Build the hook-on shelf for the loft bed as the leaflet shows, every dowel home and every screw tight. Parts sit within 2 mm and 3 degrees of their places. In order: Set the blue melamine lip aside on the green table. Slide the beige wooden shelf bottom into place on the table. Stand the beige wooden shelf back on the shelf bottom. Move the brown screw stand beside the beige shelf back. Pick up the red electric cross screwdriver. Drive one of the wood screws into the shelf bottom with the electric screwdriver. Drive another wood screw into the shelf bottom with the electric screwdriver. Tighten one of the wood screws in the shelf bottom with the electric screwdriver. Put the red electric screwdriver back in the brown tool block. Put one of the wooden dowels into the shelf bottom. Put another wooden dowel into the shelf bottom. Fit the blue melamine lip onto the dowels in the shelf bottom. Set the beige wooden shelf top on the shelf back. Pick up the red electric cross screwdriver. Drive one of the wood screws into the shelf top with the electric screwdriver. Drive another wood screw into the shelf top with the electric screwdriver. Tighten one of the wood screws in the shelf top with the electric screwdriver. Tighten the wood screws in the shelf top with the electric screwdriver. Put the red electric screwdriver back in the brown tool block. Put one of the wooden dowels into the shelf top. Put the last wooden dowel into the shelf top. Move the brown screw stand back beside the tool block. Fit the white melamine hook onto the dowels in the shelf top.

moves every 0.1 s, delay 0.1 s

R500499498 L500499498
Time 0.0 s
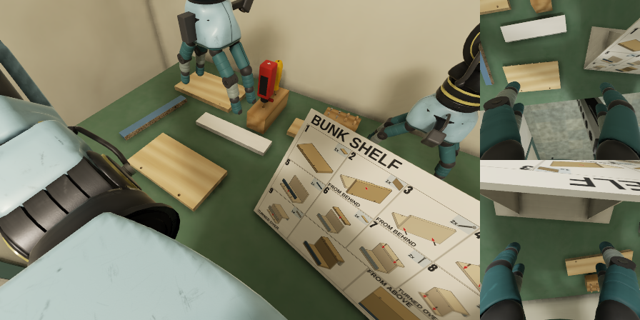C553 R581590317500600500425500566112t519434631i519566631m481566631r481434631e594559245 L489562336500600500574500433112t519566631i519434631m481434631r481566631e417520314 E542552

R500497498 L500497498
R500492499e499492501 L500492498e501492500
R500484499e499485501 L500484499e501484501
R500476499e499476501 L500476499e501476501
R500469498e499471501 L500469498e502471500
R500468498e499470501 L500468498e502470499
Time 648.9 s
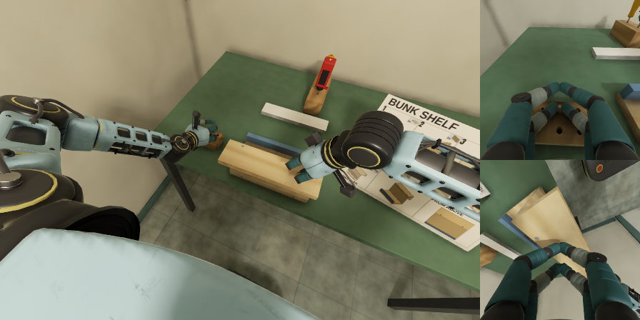C557 R536620319475591534419500441000t518496629i519504630m481505630r481496630e608570250 L472657387536547581592500460000t519506631i519493631m481490632r481510632e408576314 E527556

L500494499
L501489499
L501483499
L501480499
L499479499
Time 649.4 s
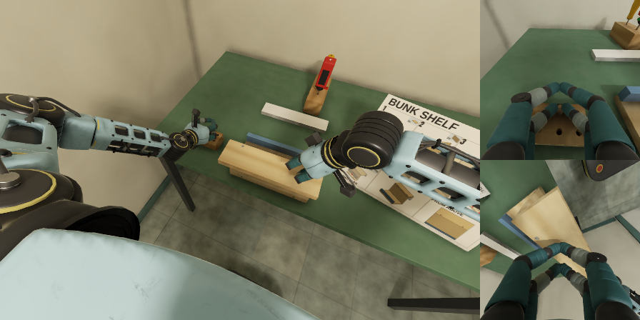C557 R536620319475591534419500441000t518496629i519504630m481505630r481496630e608570250 L472654387536547581592500460000t519506631i519493631m481490632r481510632e407575313 E527556

L500483498
hold
hold
L500498499
hold
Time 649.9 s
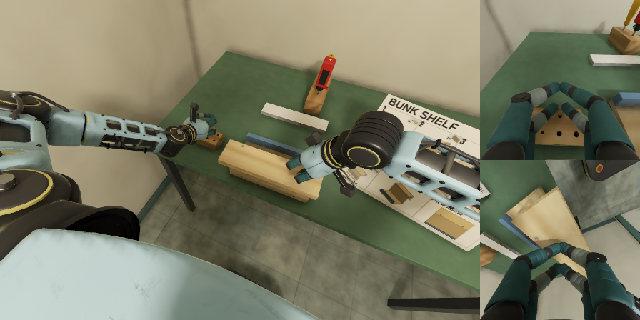C557 R536620319475591534419500441000t518496629i519504630m481505630r481496630e608570250 L472649387536547581592500460000t519506631i519493631m481490632r481510632e404572312 E527556

hold
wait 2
L497498490500500496500
L494499480501499491500
L490499467501498485500
L488499459501497480500
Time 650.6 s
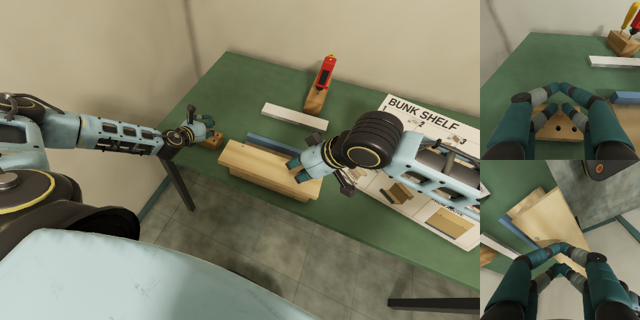C557 R536620319475591534419500441000t518496629i519504630m481505630r481496630e608570250 L471648384538544581592495460000t519506631i519493631m481490632r481510632e402571311 E527556

L487498456500497476500
L488498456499498475500
L490499458498499475500
L493499461497499475500
L494500462496500475500
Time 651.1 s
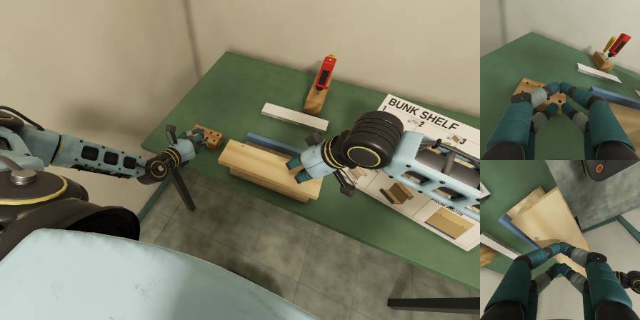C557 R536620319475591534419500441000t518496629i519504630m481505630r481496630e608570250 L466648367547531583586464464000t519506631i519493631m481490632r481510632e396570304 E527556

L496500463496500475500
L497500464495501475500
L498501466494501475500
L499501469493502476500
L499502471493503476500
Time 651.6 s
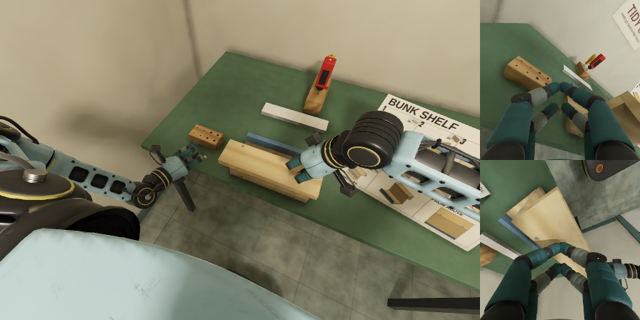C557 R536620319475591534419500441000t518496629i519504630m481505630r481496630e608570250 L464648352556519580568434468000t519506631i519493631m481490632r481510632e394571301 E527556

L500502473492503477500e504507502
L501502474491503477500
L503502475491503477500
L504503476490503478500
L506503477490504478500
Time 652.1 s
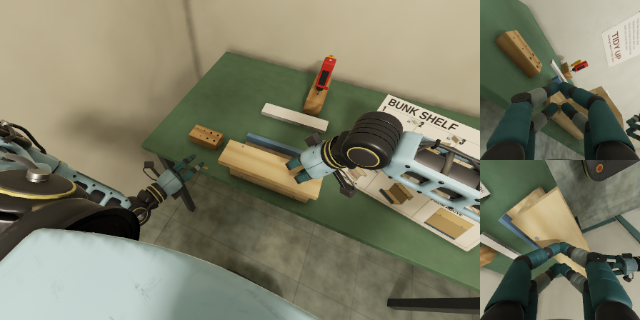C557 R536620319475591534419500441000t518496629i519504630m481505630r481496630e608570250 L465649341564509576540412476000t519506631i519493631m481490632r481510632e395575301 E527556

L507503478489504478500
L508503479489504478500
L509504479489504479500
L510504481489505479500
L512504481488505479500
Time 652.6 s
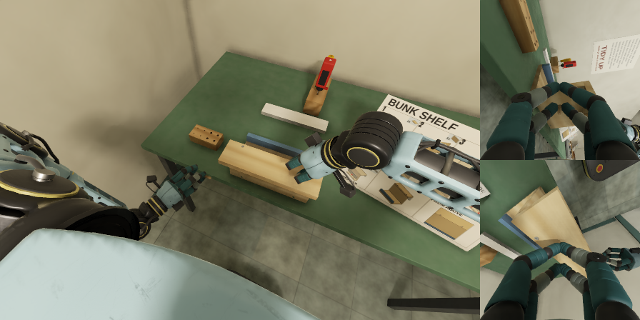C557 R536620319475591534419500441000t518496629i519504630m481505630r481496630e608570251 L468650332570499572509401490000t519506631i519493631m481490632r481510632e398580302 E527556

L513503483488505479500e511516504
L514503483488505479500
L515503484488506480500
L516504484487506480500
L517504485487506480500
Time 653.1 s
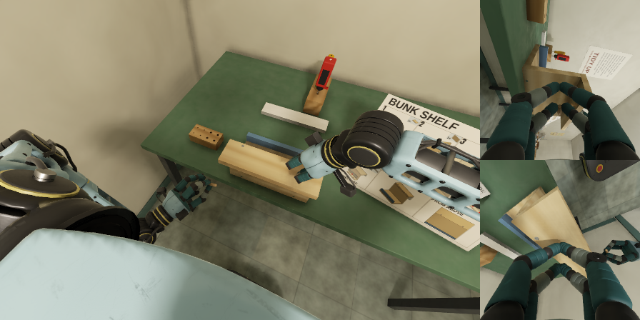C557 R536619319475591534419500441000t518496629i519504630m481505630r481496630e608570251 L473651326573490567479403508000t519506631i519493631m481490632r481510632e403587303 E527556

L518504486487506480500
L519503487487506480500
L521502488487506480500
L521502489487506481500
L521503489487507481500
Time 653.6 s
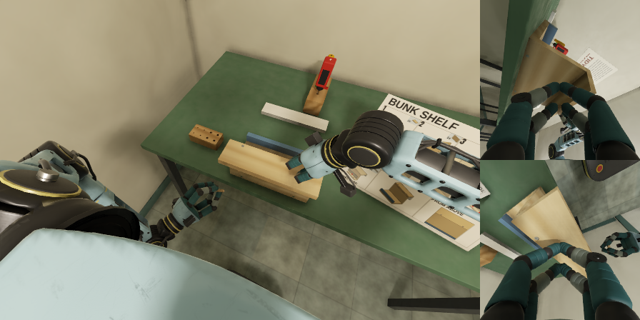C557 R536619319475591534419500441000t518496629i519504630m481505630r481496630e608570251 L481652320575480564453417529000t519506631i519493631m481490632r481510632e408595302 E527556

L523503490487507481500e520517501
L524502490487507480500
L526501491487507480500
L526501491487507481500
L527501491487507481500
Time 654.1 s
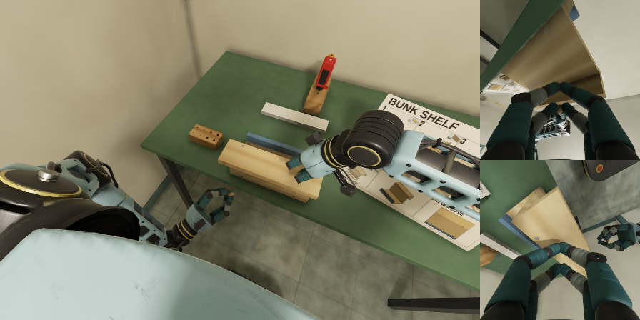C557 R536619319475591534419500441000t518496629i519504630m481505630r481496630e608570251 L490653317574471561436440549000t519506631i519493631m481490632r481510632e416602302 E527556

L528501492487508481500
L532501493487507480500
L537501494487507480500
L547500494488504481500
L557498494488502482500
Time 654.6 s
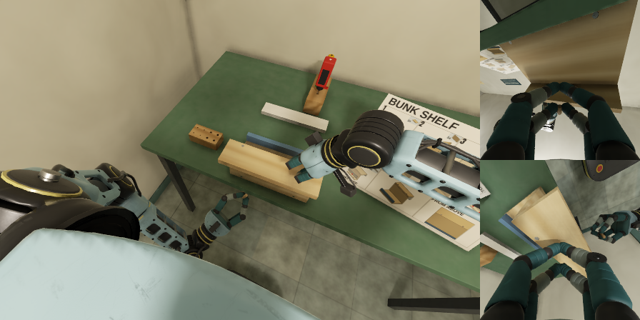C557 R536619319475591534419500441000t518496629i519504630m481505630r481496630e608570251 L503653314570461560429471564000t519506631i519493631m481490632r481510632e427610299 E527556

L566497494490499485500e555520484
L570496495491497487500
L566492497493495490500
L556486498494495493500
L536483499496496496500
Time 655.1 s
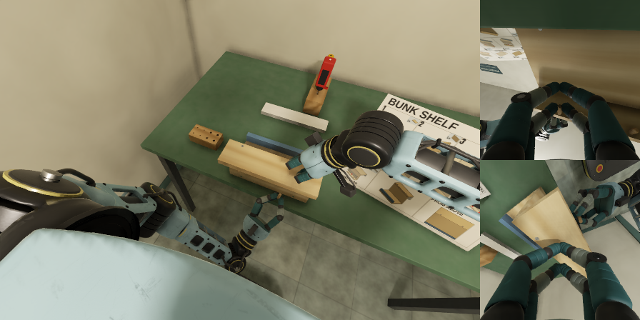C557 R536620319475591534419500441000t518496629i519504630m481505630r481496630e607570251 L530652313559455567424495565000t519506631i519493631m481490632r481510632e449618292 E527556

L517483499
L504488499
hold
hold
hold
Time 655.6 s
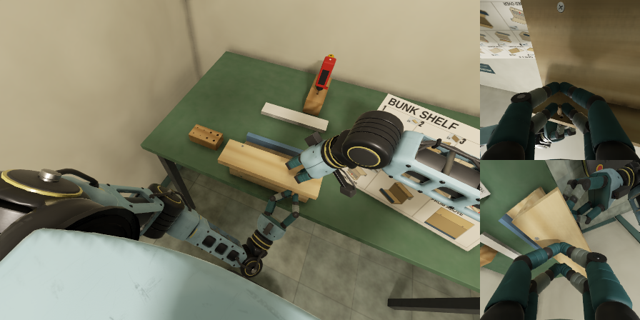C557 R536620319475591534419500441000t518496629i519504630m481505630r481496630e607570251 L536647312556455569422499563000t519506631i519493631m481490632r481510632e454618291 E527556

hold
L499498500
L497497500500500499500
L496496500
L496496499
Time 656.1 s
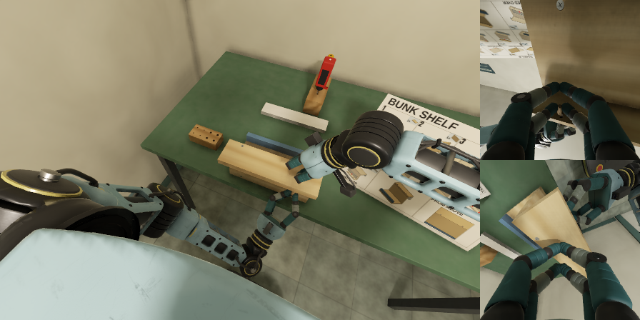C557 R536620319475591534419500441000t518496629i519504630m481505630r481496630e607570251 L536646312556455569422499563000t519506631i519493631m481490632r481510632e453618292 E527556

hold
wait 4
L499499500
hold
hold
L499500499
